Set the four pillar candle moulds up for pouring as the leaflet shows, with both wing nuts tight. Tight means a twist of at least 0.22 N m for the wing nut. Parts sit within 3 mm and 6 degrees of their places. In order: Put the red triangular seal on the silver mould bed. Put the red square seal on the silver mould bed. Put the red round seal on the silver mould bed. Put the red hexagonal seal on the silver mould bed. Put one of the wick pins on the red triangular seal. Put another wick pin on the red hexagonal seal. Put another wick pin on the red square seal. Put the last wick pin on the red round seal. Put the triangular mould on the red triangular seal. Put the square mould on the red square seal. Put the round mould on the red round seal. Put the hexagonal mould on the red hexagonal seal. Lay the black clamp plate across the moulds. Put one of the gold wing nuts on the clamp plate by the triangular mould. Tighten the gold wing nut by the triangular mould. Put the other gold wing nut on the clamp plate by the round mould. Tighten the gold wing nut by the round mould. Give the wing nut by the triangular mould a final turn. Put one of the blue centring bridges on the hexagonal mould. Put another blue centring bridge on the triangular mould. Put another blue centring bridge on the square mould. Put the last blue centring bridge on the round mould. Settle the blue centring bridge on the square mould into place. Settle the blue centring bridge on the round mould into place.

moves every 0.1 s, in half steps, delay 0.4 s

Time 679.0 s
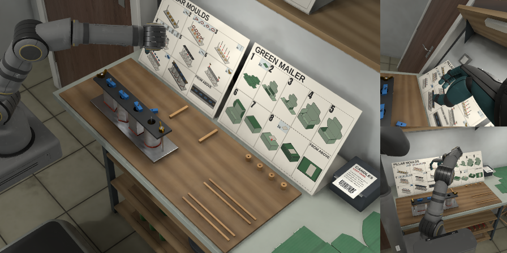C545 R470767590481596523508478597024t513521604i520558605m505557605e402723542

R495558517481484503500e519528534
R496532510e509516520
hold
hold
hold
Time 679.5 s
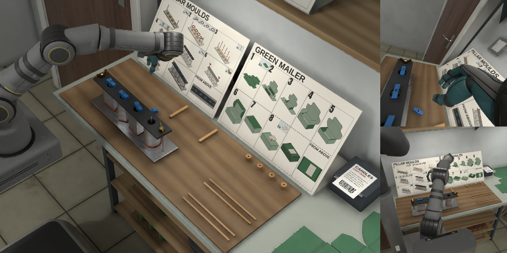C545 R469788595473596499490498599024t513521604i520558605m505557605e412733552

hold
hold
hold
R498498500
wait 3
R500520500
R500542500
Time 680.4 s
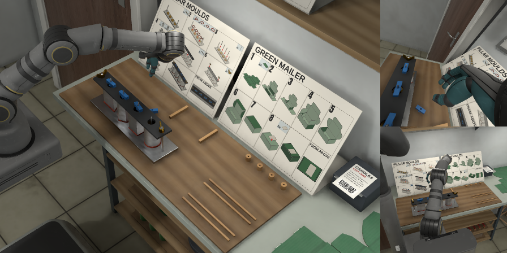C545 R469790596473596497488500599024t513521604i520558605m505557605e413734553

R500572500
R500596500
R500616500
R500626500
R500624500
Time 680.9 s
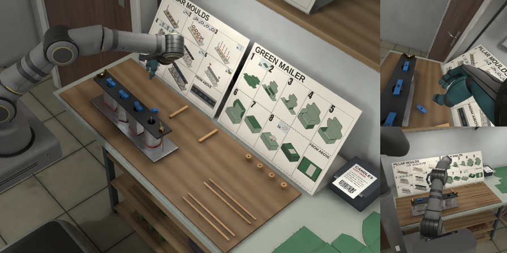C545 R469795596473596497488500599024t513521604i520558605m505557605e413735553

R500616500
R500596500
R500574500
R500546500
hold
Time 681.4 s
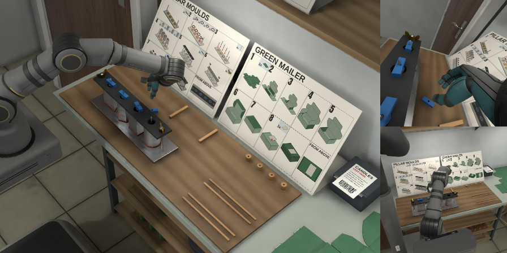C545 R469818596472596497488500599024t513521604i520558605m505557605e419743554

hold
hold
hold
hold
R500508500
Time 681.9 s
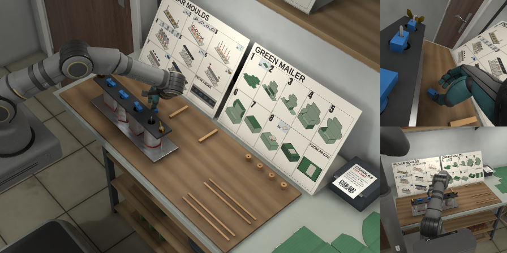C545 R469828596473596497488500599024t513521604i520558605m505557605e421747554

R498518498
R498526498
R498528498
R500524500
R500518500
R500512500
R500508500
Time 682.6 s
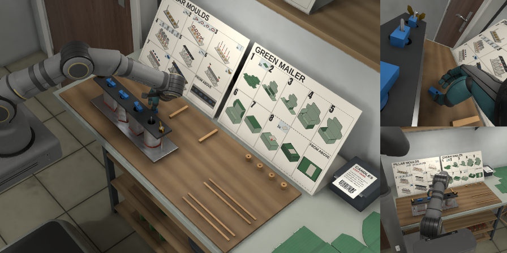C545 R469831595473596497488500599024t513521604i520558605m505557605e422749554

hold
hold
hold
hold
Rt500506500i500496500m500496500
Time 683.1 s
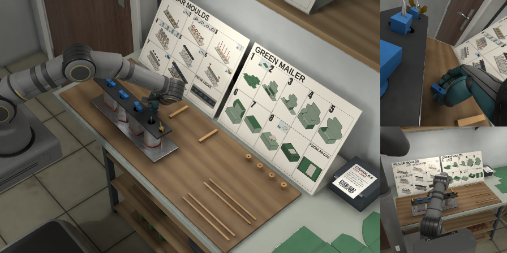C545 R469834595473596497488500599024t513521604i520558605m505557605e422750554

hold
Rm500495500
Rt500504500i500496500m500495500
Rt500504500i500496500m500495500
Rt500504500m500495500
Rt500504500i500496500m500495500
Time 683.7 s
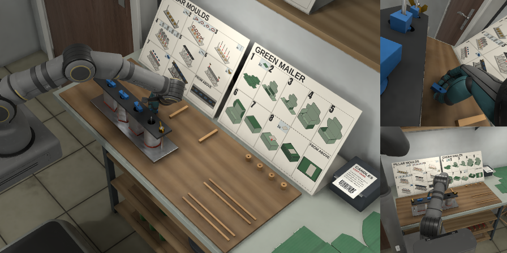C545 R469834596473596497488500599016t513526604i520554605m505553605e422750554

Rt500499500i500496500m500501500
Rt500504499i500499500m500498499
Rt500509497i500499499m500497498
R500498500
R500494500i500497499m500495498
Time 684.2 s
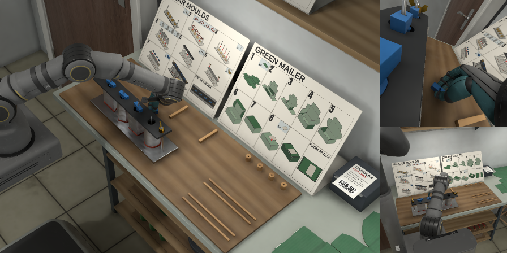C545 R469834596473596497488500599009t513527605i520550605m505549606e422750554

R500490500i499496499
R500484500
R500478500
R500474500
R500472500
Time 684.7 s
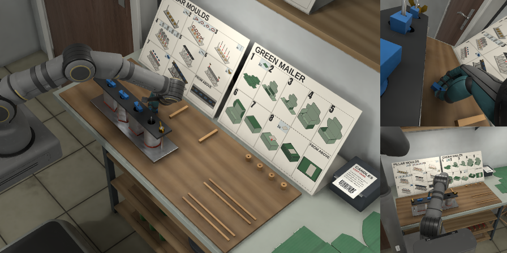C545 R469834596473596497488500599008t513529604i520550605m505549605e422750554

R500472500
R500476500
hold
hold
hold
